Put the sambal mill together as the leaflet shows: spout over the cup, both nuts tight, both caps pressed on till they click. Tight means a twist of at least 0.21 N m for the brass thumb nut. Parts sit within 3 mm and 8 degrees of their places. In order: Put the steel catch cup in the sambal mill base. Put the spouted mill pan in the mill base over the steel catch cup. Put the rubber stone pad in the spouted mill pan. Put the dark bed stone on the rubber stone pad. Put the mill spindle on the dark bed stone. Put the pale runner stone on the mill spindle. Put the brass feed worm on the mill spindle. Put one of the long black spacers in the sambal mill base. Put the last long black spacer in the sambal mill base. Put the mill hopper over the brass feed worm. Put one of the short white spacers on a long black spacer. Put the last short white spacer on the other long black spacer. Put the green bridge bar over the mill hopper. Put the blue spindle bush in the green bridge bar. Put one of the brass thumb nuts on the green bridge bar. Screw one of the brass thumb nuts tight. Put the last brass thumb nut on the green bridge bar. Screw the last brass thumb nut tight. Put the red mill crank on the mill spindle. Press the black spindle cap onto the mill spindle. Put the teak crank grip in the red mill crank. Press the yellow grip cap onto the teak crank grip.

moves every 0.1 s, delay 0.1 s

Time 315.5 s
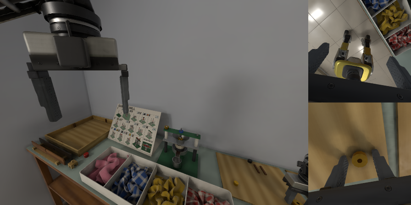C518 R648634322500600500592500460046e625540266 L470521297500600500595500531110e415500265

R500500500500501500460
R500500500500500500472
hold
R500498500
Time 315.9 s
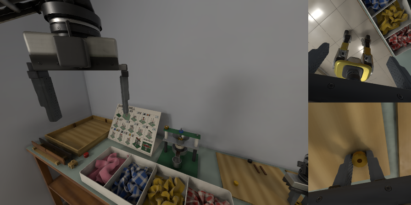C518 R648634322500600500591500459026e625540266 L470521297500600500595500531110e415500265

R500488500
R497476501
R487469507
R475467513
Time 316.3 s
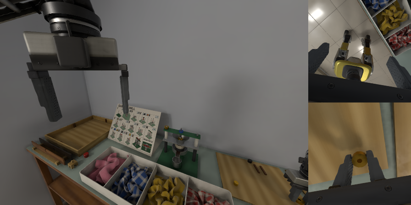C518 R647627323500600500591500459026e625538263 L470521297500600500595500530110e415500265

R466471519
R461475523
R458476525
R457477525
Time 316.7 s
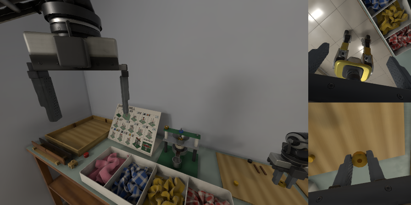C518 R632615331500600500591500460026e626537262 L470521297500600500595500531110e415500265

R457477524
R457477524
R457477524
R458478523
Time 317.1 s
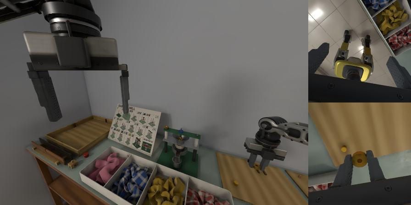C518 R612604342500600500591500459026e624540270 L470521297500600500595500530110e415500265

R458478523500499500500
R457477523
R457476524e482504534
R457476524e479501534
